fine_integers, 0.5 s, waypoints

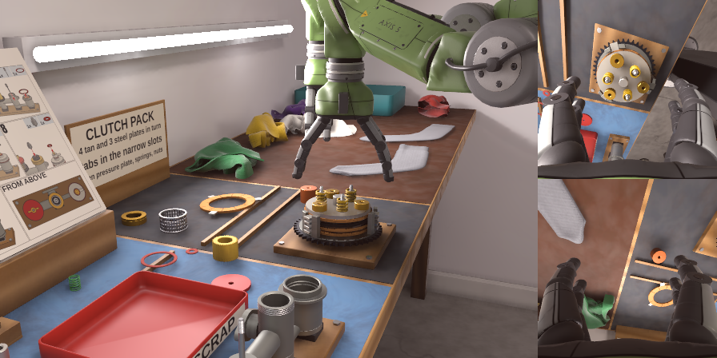R 455 -338 141, 1 0 -100, -12 99 0, 126, tips 18 -74 147, 18 74 147, -18 74 147, -18 -74 147. L 365 -57 131, 0 0 -100, -100 -9 0, 126, tips 18 74 147, 18 -74 147, -18 -74 146, -18 74 147. Base. Camera 247 833 391, 25 -92 -29, -96 -26 -1
45464,-33775,14122,-1918,31301,15,12610,1842,-7384,14667,1842,7367,14673,-1842,7367,14673,-1842,-7366,14673,36489,-5739,13120,23211,-21109,-37,12610,1833,7364,14657,1842,-7370,14675,-1842,-7415,14648,-1842,7409,14660,0,0,0

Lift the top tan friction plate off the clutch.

45502,-33768,14102,-1918,31303,8,12610,1842,-7381,14668,1842,7362,14674,-1842,7362,14674,-1842,-7362,14674,36586,-5790,6592,23222,-21104,-45,12610,1835,7398,14617,1842,-7358,14682,-1842,-7419,14606,-1842,7414,14619,4,4,0
